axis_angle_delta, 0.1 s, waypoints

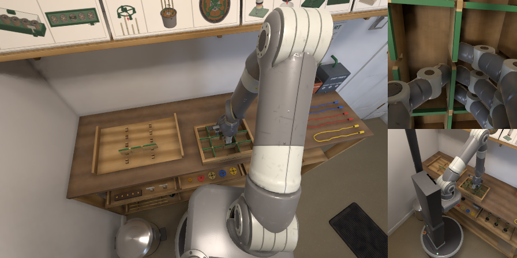R 501 43 54, 12 4 -99, 94 30 13, 0, tips 0 -13 176, 30 11 178, 0 10 178, -30 10 178. Base. Head 5 58. Camera 8 163 885, 53 5 -85, 9 -100 0

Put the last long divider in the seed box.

position: 0.0 0.0 -0.2; rotation: -0.81 -0.52 -0.28 0.3; gripper: 0.7; thumb: 0.0 -0.4 0.0; index: 0.0 0.4 0.0; middle: 0.0 0.4 0.0; ring: 0.0 0.4 0.0
base: 0.0 0.0 0.0
head: 1.0 0.0
